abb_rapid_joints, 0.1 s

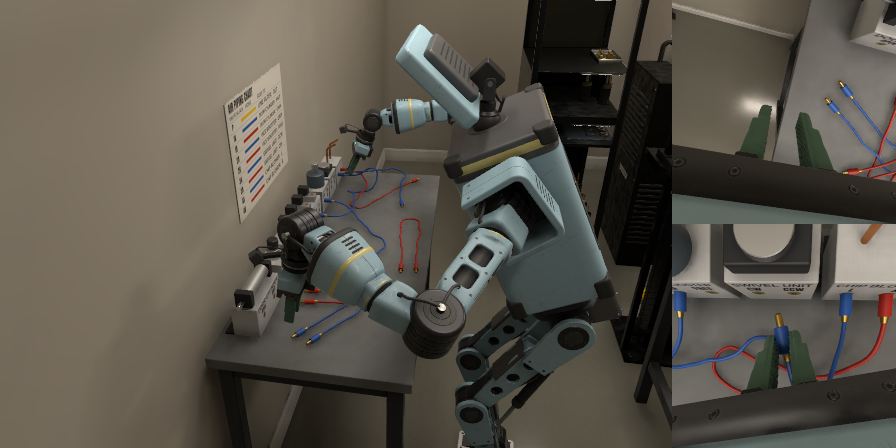R joints 105 74 -87 82 92 -57 -8, 568 -528 92, 40 11 -91, 26 -97 0, 13. L joints 78 69 -35 105 77 -103 28, 486 446 187, 17 0 -99, 2 -100 0, 28. Torso joints 417. Base. Camera 148 1340 916, 22 -85 -48, -97 -23 -4
T_ROB_R: MoveAbsJ [104.5,73.9,-87.4,81.8,91.7,-57.3,-8.3], vmax, fine, tool0;
T_ROB_R: g_MoveTo 13.4;
T_ROB_L: MoveAbsJ [77.5,68.8,-34.9,105.0,77.0,-102.8,27.9], vmax, fine, tool0;
T_ROB_L: g_MoveTo 28.3;
Set_torso [416.8];
Set_base [0.0,0.0,0.0];

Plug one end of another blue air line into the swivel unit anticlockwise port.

T_ROB_R: MoveAbsJ [102.1,72.2,-88.6,81.9,85.7,-53.0,4.2], vmax, fine, tool0;
T_ROB_R: g_MoveTo 0.5;
Set_base [-0.1,0.0,0.0];
